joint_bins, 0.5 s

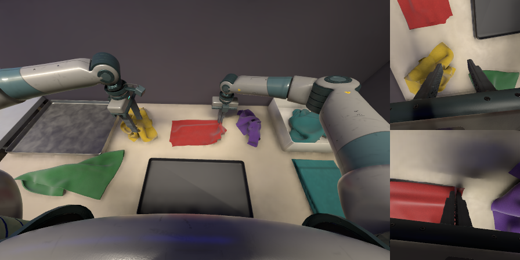R joints 78 26 -101 84 -99 72 -120, 650 -131 27, 0 2 -100, 0 -100 -2, 3. L joints 83 55 -87 125 85 -90 -22, 493 271 189, 0 0 -100, -100 2 0, 60. Torso joints 768. Base. Camera 128 3 681, 56 2 -83, 3 -100 0

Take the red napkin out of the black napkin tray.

126 128 127 127 127 126 128 9 128 128 128 128 128 128 128 120 128 128 128 128
